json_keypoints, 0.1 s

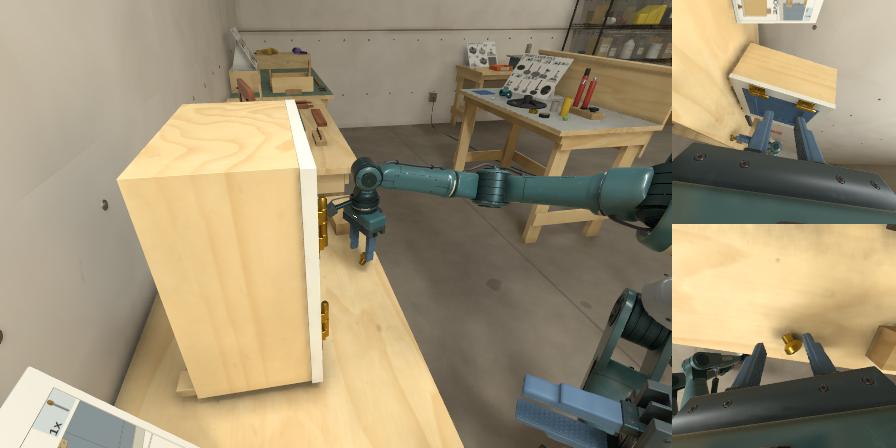R 147 -740 54, 1 0 -100, -37 -93 0, 52. L 486 -342 244, 8 -99 -10, 5 -10 99, 30. Base. Camera 753 -391 570, -69 -49 -53, -58 82 0
{"right": {"points": [146.0, -739.4, 174.1, 160.3, -706.2, 54.1, 133.4, -773.0, 54.0]}, "left": {"points": [476.1, -223.2, 255.6, 487.2, -344.6, 268.5, 484.6, -339.8, 218.5]}, "base": [0.0, 0.0, 0.000]}

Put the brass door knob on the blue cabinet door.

{"right": {"points": [135.1, -740.5, 174.1, 149.0, -707.1, 54.1, 122.0, -774.0, 54.0]}, "left": {"points": [476.5, -223.3, 255.1, 487.5, -344.7, 268.2, 484.9, -339.9, 218.1]}, "base": [-0.1, -0.1, 0.000]}
